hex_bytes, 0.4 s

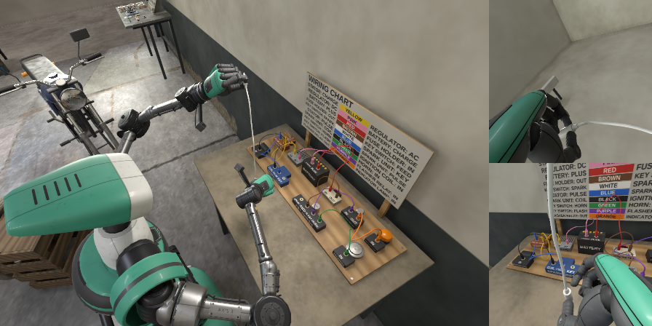R -17 793 655, -31 73 60, 89 0 46, 12, tips 17 28 106, 17 66 108, 6 43 74, -10 40 66, -22 39 60. L -17 365 686, 98 0 22, -14 77 63, 0, tips 18 -36 105, 19 -57 107, 7 -45 63, -10 -43 56, -22 -41 51. Base. Camera 984, -6 72 69, 100 8 0

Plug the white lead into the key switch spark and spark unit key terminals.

82A803831800800800E11800800800800800800800800800800800800800800800800800800800800800FFB800800800800800800800800800800800800800800800800800800
